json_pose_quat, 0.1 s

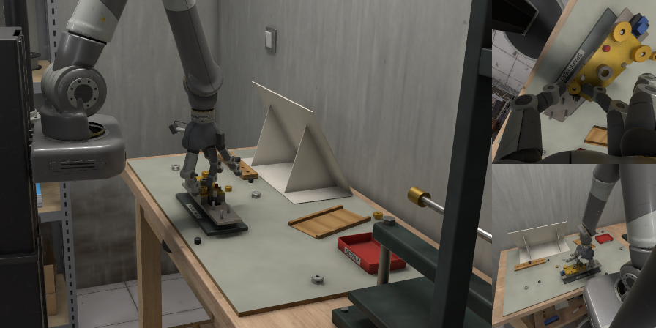R 371 94 103, 0 1 -100, 76 65 1, 27, tips 0 -27 176, 30 116 164, 0 24 178, -30 120 161. Base. Camera 54 -1498 707, 25 91 -32, 97 -25 3
{"arm": {"position": [0.371, 0.094, 0.103], "rotation": [0.002, -0.416, -0.909, -0.006], "gripper": 0.027, "thumb": [0.000, -0.027, 0.176], "index": [0.030, 0.116, 0.164], "middle": [0.000, 0.024, 0.178], "ring": [-0.030, 0.120, 0.161]}, "base": [0.000, 0.000, 0.000]}

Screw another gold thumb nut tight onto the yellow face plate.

{"arm": {"rotation": [0.002, -0.417, -0.909, -0.006], "gripper": 0.020, "thumb": [0.000, -0.023, 0.176], "index": [0.030, 0.124, 0.157], "middle": [0.000, 0.020, 0.177], "ring": [-0.030, 0.124, 0.158]}}
